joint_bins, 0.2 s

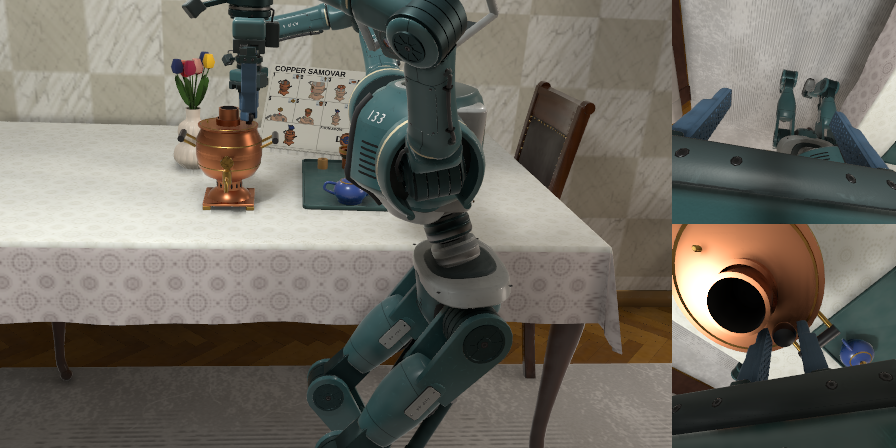R joints -1 127 -14 94 -52 75 29, 364 -523 1024, 0 1 -100, -56 -83 -1, 29. L joints -13 144 46 95 145 -101 40, 352 224 1230, 0 0 -100, 0 -100 0, 110. Torso joints 340. Base. Camera 335 1353 1466, -11 -92 -37, -99 10 5

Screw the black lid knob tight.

132 115 137 128 114 139 61 68 128 128 128 128 128 128 128 255 128 128 128 128
